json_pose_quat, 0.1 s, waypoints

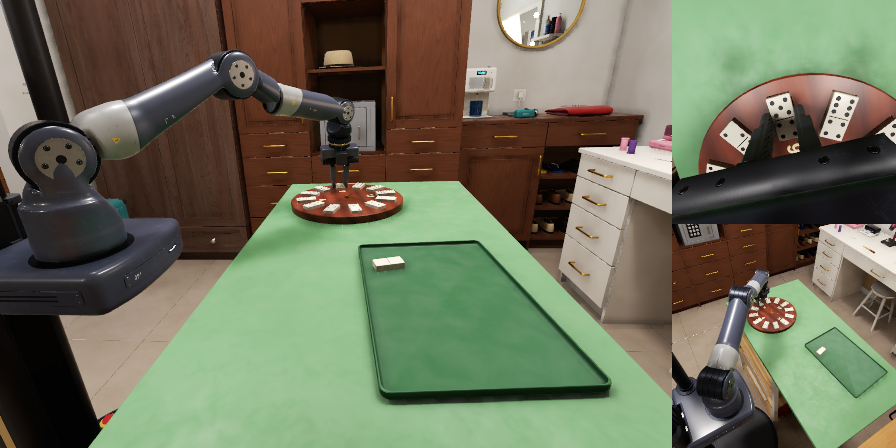R 497 536 37, -4 16 -99, 97 23 0, 26. Base. Camera 583 -564 316, -9 93 -35, 100 8 -4
{"arm": {"position": [0.497, 0.536, 0.037], "rotation": [0.067, -0.616, -0.783, -0.051], "gripper": 0.026}, "base": [0.000, 0.000, 0.000]}

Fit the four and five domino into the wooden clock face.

{"arm": {"gripper": 0.041}}
